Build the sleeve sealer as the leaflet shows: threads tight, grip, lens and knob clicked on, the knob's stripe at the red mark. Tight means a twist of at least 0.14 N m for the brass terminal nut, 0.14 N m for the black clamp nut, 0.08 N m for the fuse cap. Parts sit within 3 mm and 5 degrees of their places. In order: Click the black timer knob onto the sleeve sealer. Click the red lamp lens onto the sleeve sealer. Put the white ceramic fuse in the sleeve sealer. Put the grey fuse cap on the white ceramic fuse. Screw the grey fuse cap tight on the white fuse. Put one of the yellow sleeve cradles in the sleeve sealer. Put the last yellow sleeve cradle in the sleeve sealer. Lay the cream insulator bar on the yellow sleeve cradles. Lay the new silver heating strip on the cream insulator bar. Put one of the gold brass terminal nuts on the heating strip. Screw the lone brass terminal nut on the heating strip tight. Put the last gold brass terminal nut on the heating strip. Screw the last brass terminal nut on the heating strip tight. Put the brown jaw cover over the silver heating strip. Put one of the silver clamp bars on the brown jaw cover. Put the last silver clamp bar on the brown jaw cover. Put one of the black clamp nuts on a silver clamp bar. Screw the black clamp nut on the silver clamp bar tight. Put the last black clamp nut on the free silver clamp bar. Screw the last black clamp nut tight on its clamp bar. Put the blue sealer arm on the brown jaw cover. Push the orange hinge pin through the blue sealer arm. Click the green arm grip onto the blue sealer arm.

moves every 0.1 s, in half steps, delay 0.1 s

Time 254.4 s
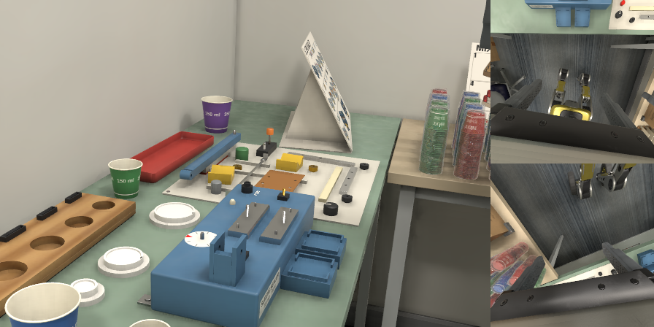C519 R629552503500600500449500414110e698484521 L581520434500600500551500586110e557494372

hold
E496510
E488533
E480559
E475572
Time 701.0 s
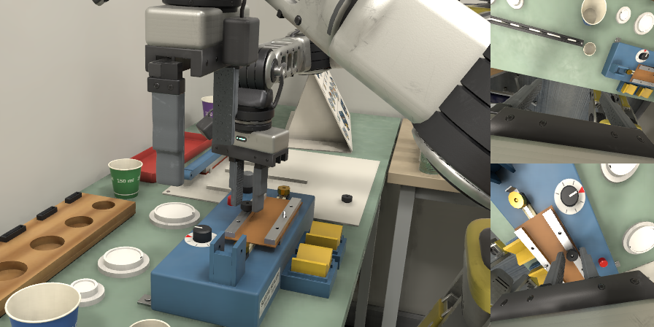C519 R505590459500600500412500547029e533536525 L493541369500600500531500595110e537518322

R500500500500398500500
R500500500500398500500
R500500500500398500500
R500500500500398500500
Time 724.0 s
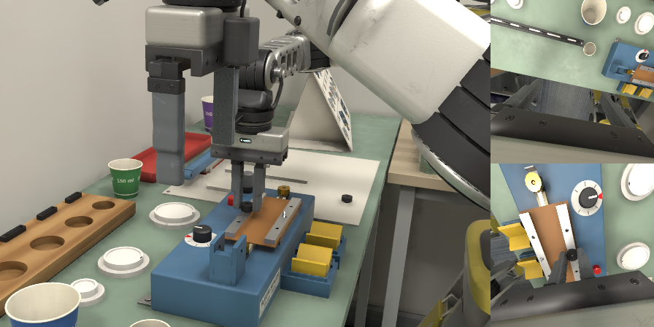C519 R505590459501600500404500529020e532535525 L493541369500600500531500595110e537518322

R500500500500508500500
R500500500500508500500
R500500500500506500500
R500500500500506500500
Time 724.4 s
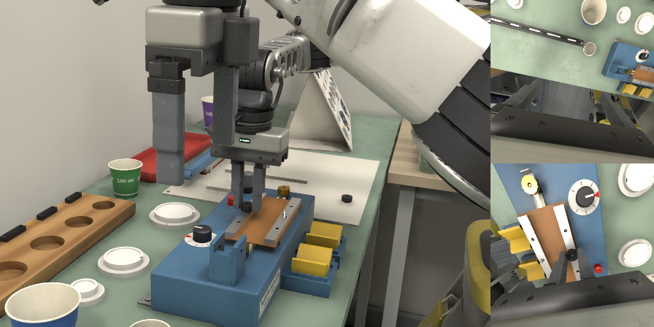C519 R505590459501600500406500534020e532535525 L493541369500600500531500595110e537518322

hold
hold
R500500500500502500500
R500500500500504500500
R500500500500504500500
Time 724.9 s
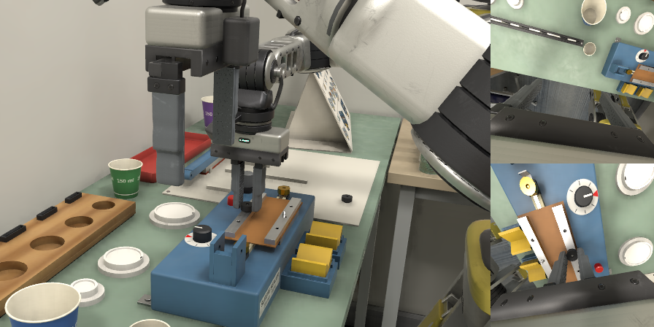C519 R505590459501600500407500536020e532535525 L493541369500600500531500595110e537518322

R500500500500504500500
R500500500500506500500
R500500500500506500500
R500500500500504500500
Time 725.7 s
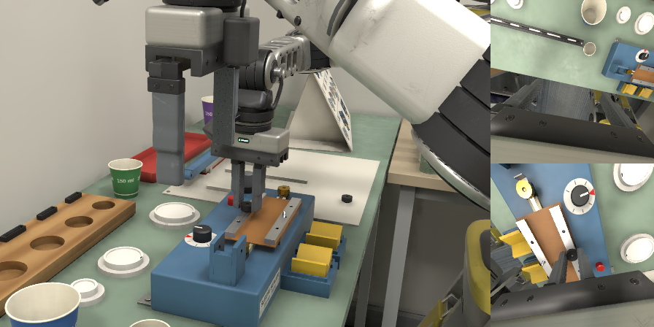C519 R505590459501600500409500541020e532536525 L493541369500600500531500595110e537518322

hold
hold
R500500500500504500500
hold
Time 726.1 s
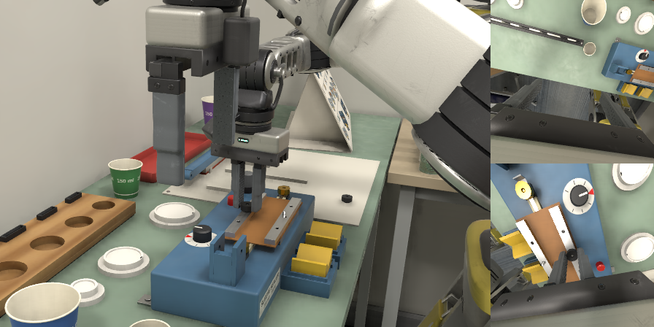C519 R505590459501600500409500542020e532536525 L493541369500600500531500595110e537518322

hold
R498500501500502500500
R500500500500506500500
R500500500500508500500
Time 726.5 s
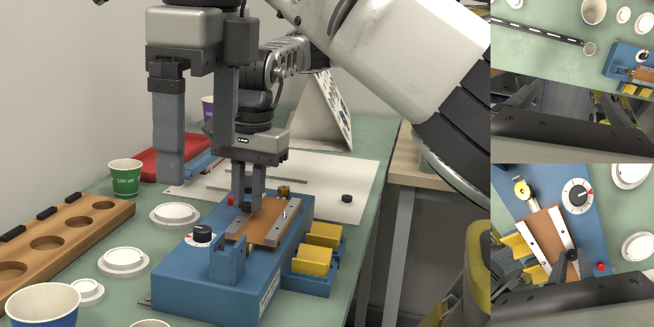C519 R505590459501600500410500544020e532536525 L493541369500600500531500595110e537518322

R500500500500508500500
R500500500500508500500
hold
R500500500500504500500
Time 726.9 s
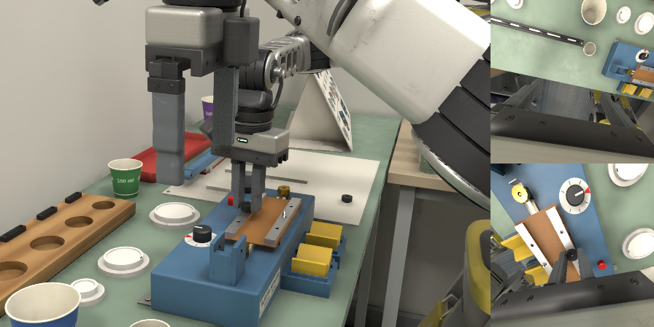C519 R505590459501600500412500548020e533536525 L493541369500600500531500595110e537518322

hold
R498500501500504500500
hold
R498500501500504500500
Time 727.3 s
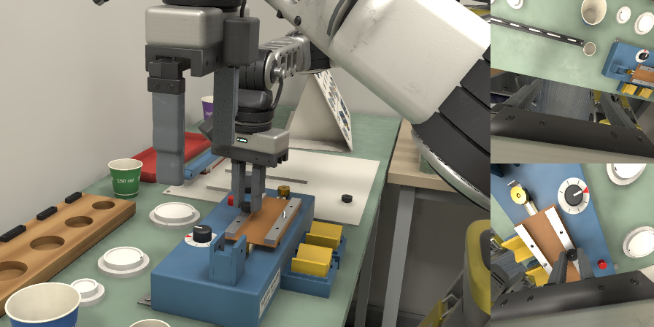C519 R505590459501600500413500550020e533536525 L493541369500600500531500595110e537518322

R498500501500506500500
R500500500500508500500
hold
R500500500500504500500
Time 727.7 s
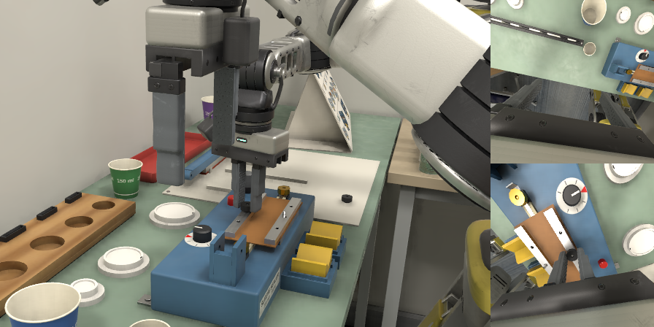C519 R505590459501600500415500553020e533536525 L493541369500600500531500595110e537518322

hold
R498500501500504500500
hold
R498498501500504500500
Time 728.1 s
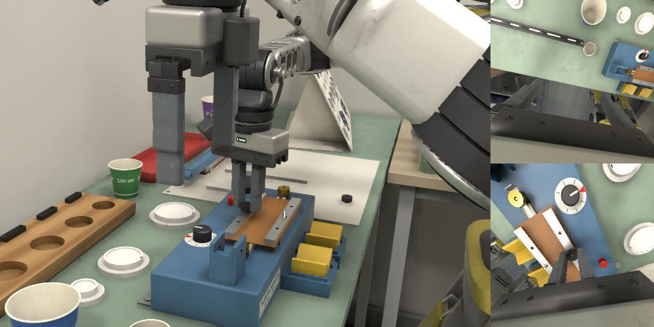C519 R505590459501600500416500554020e533536525 L493541369500600500531500595110e537518322

R500500500500506500500
R500500500500506500500
R500500500500506500500
hold
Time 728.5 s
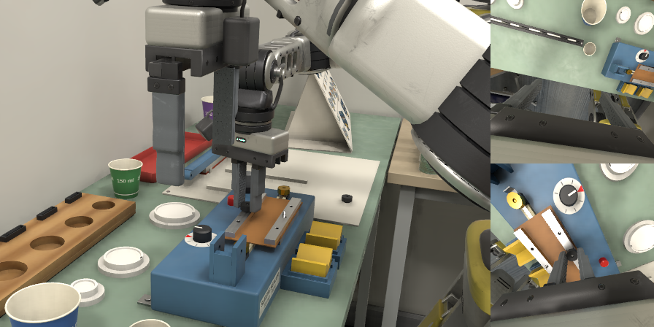C519 R505590459501600500418500557020e533536525 L493541369500600500531500595110e537518322

R500500500500504500500
R500500500500504500500
R500500500500504500500
R500500500500504500500
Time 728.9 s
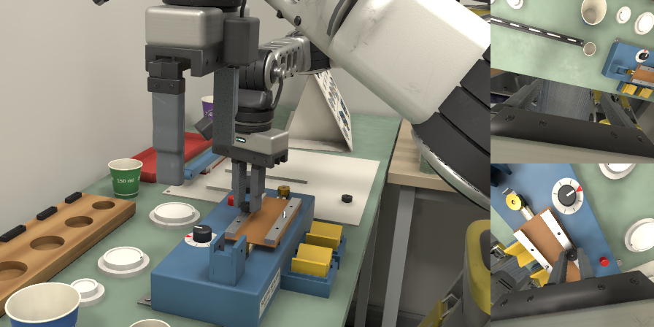C519 R505590459501600500419500559020e533536525 L493541369500600500531500595110e537518322

R500500500500504500500
hold
R500500500500504500500
hold
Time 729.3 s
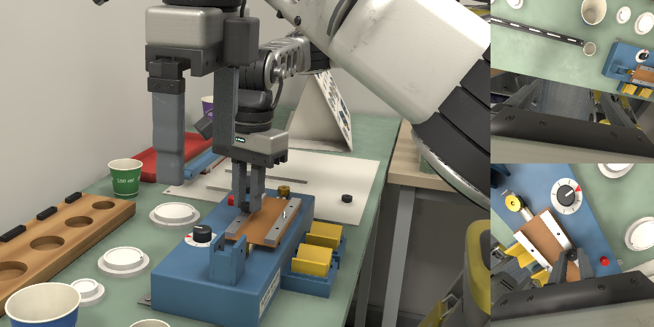C519 R505590459501600500420500560020e533536525 L493541369500600500531500595110e537518322

R500500500500504500500
hold
R500500500500504500500
R500500500500500500500
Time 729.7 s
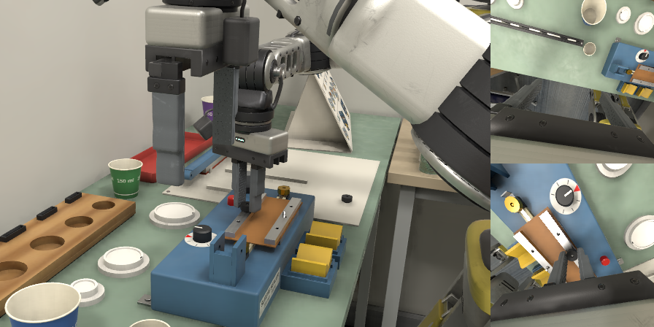C519 R505590459501600500421501562020e533536525 L493541369500600500531500595110e537518322

hold
hold
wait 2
R500500500500498500515
R500500500500500500514
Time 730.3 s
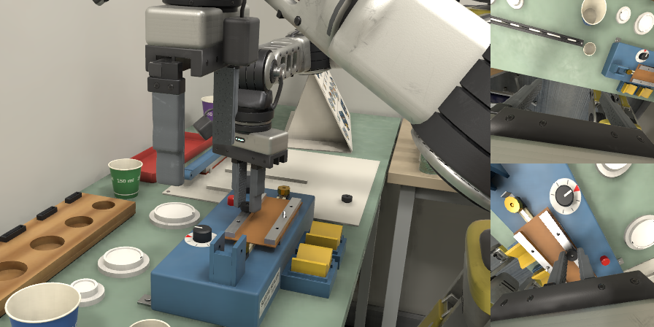C519 R505590459501600500421501562020e533536525 L493541369500600500531500595110e537518322

R500500500500500500500
hold
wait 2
R500498500 L500498500
R500488500e500488500 L500488500e500488500
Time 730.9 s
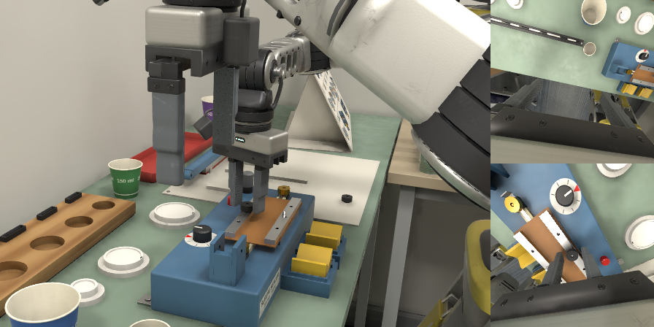C519 R505590459501600500421501561034e533536525 L493541369500600500531500595110e537518322

R500470500e500470500 L500470500e500470500
R500454500e500456500 L500456500e500456500
R500448500e500452500 L500448500e498450501
R500446500e500450500 L500446500e498450501
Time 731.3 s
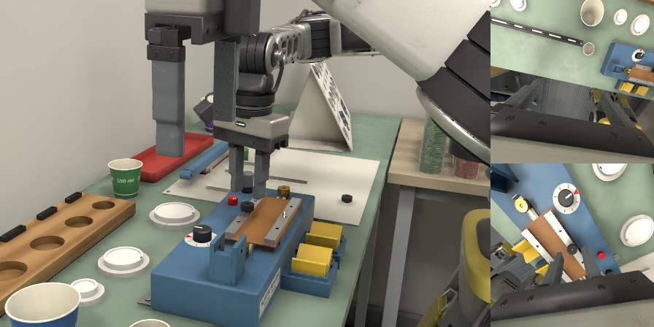C519 R505583459501600500421500561034e533531525 L493534369500600500531500595110e537513322

R500450500e500450500 L500450500e498452501
R500460500e500456500 L500460500e502456499
R500476500e500468500 L500476500e504468498
hold
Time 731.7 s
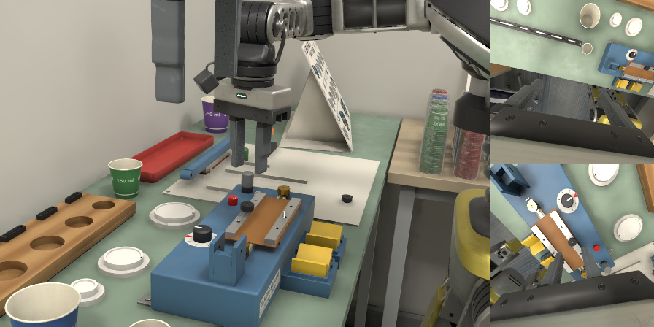C519 R505573459501600500421500561034e533520525 L493524369500600500531500595110e537502322

hold
hold
hold
hold
R508502516500494500500
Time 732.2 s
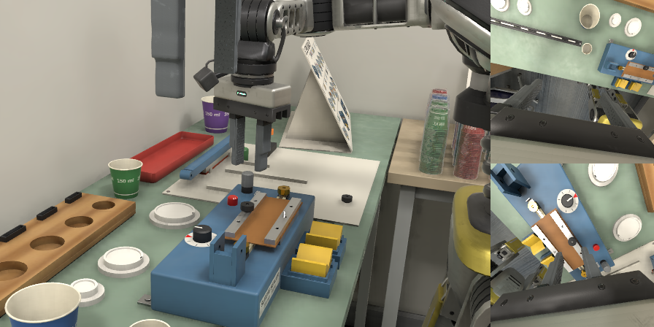C519 R505573459501600500421501561034e533519525 L493524369500600500531500595110e537501322

R519504535500488500500
R527510556500480500500
R535512570500474500500
R540514576500472500500
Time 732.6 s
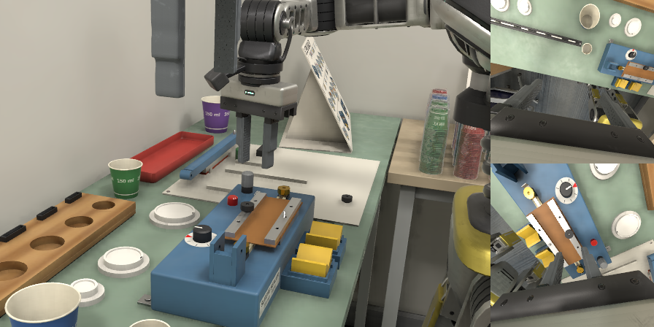C519 R509574466500600500416500555034e536519532 L493524369500600500531500595110e537501322

R541512578500472500500
R545514576500474500500
R546516571500478500500
R551520566500486500500
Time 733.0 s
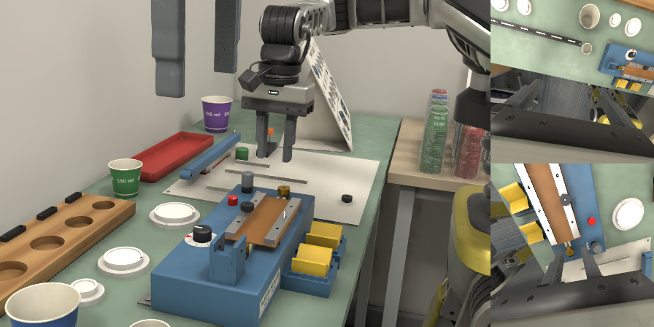C519 R519577484500600500406500535034e551519551 L493524369500600500531500595110e537501322

R552524565
R551528563
R551528563
R551530562
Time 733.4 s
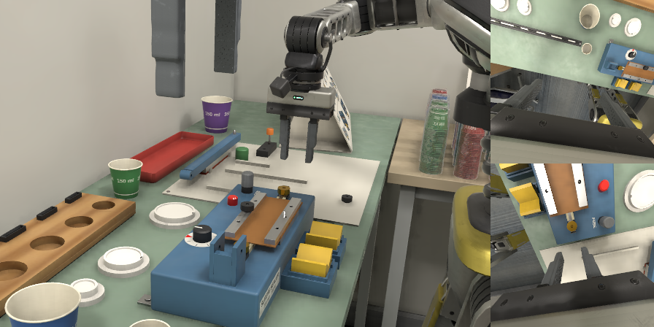C519 R530582497500600500405500531034e567520562 L493524369500600500531500595110e537501322

R552532561
R555530561
R557530560
R559536552
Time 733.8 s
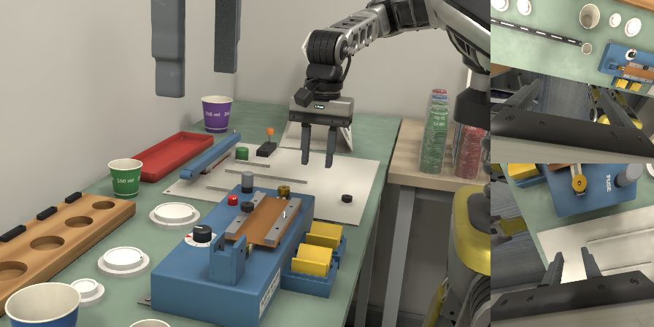C519 R540588509500600500405500531034e581520567 L493524369500600500531500595110e537501322

R561542542
R555546527
R546546514
R530540505
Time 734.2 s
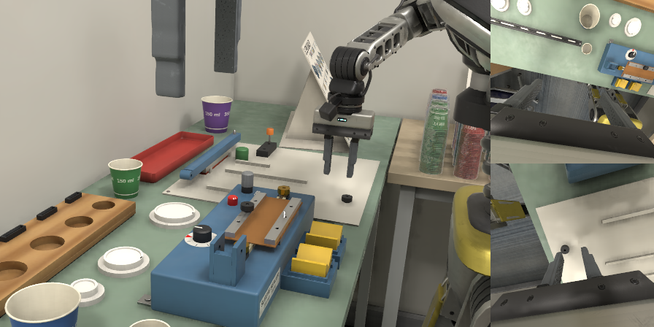C519 R552597518500600500405500531034e598520569 L493524369500600500531500595110e537501322

R516532501e499502498
R506520499
R502508499 L500500500
R502504499
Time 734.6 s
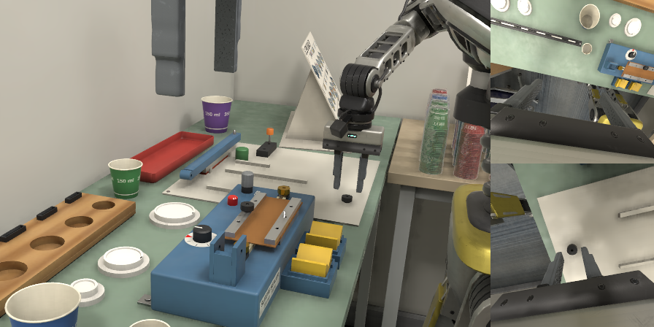C519 R557604519500600500405500531034e600520569 L493524369500600500531500595110e537500322

hold
hold
hold
R498506501500496500500
R498514501500492500500
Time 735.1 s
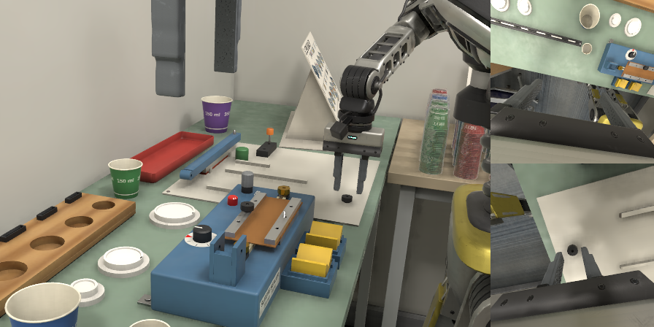C519 R557604518500600500405500530034e600521569 L493524369500600500531500595110e537500322

R500518500500492500500
R500518500500494500500
R500514500
R500508500
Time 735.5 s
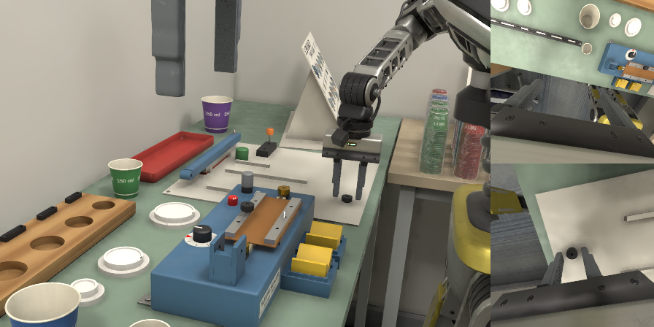C519 R557608519500600500403500526034e598522569 L493524369500600500531500595110e537500322

R500504500
hold
R500502500
hold
hold
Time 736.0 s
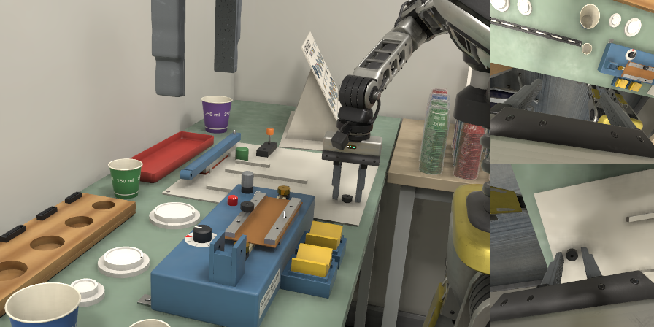C519 R557609519500600500403500525034e598522569 L493524369500600500531500595110e537500322

hold
R500500500500500500466
hold
hold
hold
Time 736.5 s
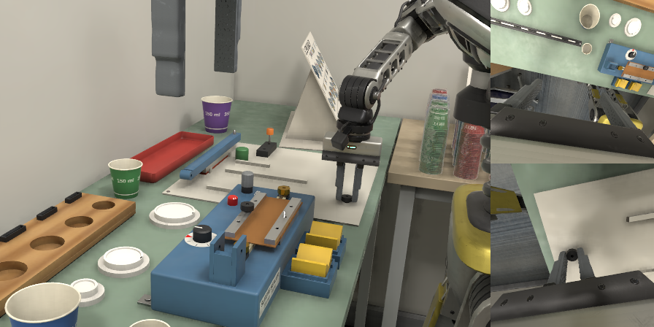C519 R557609519500600500403500525020e598523569 L493524369500600500531500595110e537500322

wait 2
R497480499
R492460497
R478442489500502500500
R463434477502504499500
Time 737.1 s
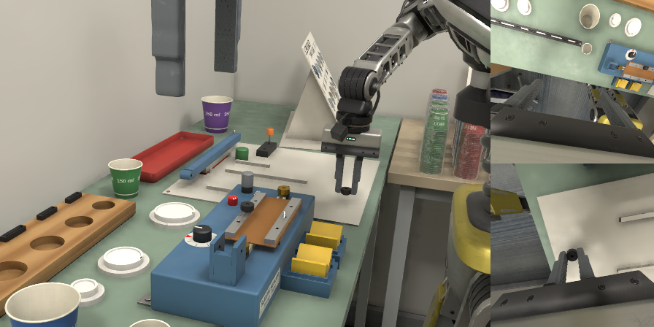C519 R555604518500600500403500526020e599521569 L493524369500600500531500595110e537500322

R454430468502506499500
R451434463499506498500
R451442454499504498500
R451452442500504500500e410496480
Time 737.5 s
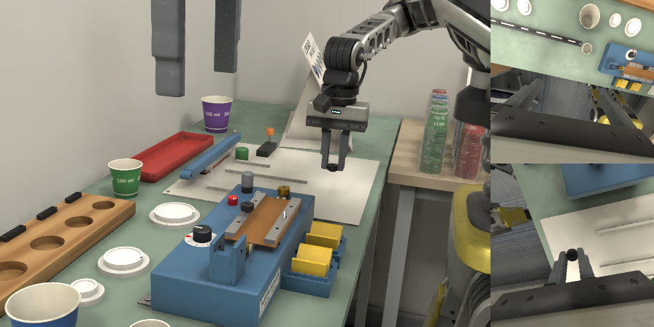C519 R544588510500600500405500530020e585520568 L493524369500600500531500595110e537500322

R454466429e400500469
R458478420e396506458
R460486415
R460490415
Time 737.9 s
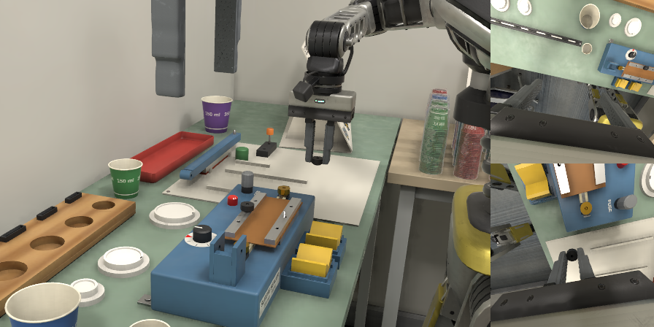C519 R536582496500600500405500531020e569520562 L493524369500600500531500595110e537500322

R462494416
R464496415
R466498414
R470500414
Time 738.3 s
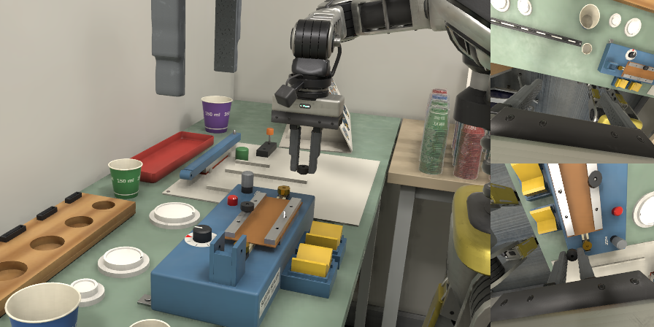C519 R528581478500600500405500531020e550523549 L493523369500600500531500595110e537500322

R470500414
R471500416
R472506426
R479514443
